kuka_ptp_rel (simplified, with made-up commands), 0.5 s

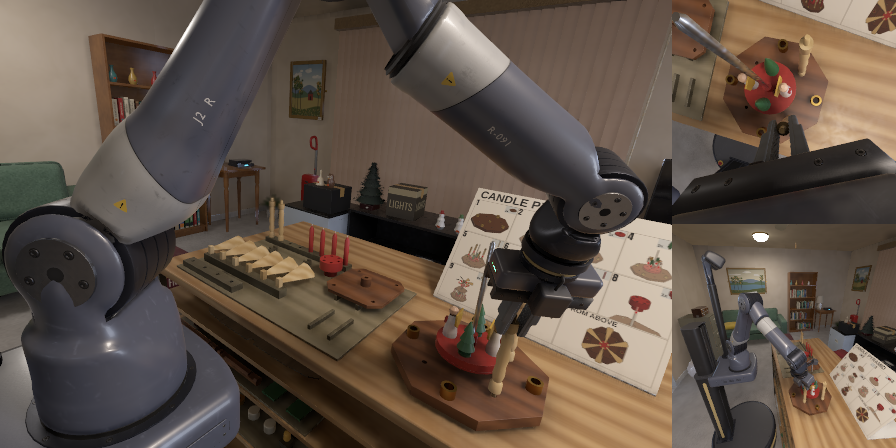R joints 51 41 81 25 58 -96, 434 -339 1030, 31 18 -93, 52 -86 0, 16. Torso joints 589. Base. Camera -52 -377 1287, 77 57 -30, 61 -79 7

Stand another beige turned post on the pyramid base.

PTP_REL {A1 0.00, A2 0.88, A3 0.37, A4 0.34, A5 -1.13, A6 -0.63}
GRIP(11.0)
